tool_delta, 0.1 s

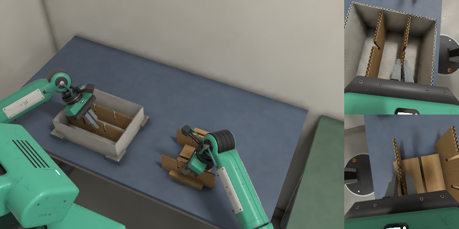R 45 1098 729, -41 89 19, 44 1 90, 21. L -275 1096 913, 50 84 -23, -43 1 -90, 5. Base. Camera 2013, 0 75 66, 100 0 0

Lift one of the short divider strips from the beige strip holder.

R500500500500500500479 L499499503500500500495 B500500500
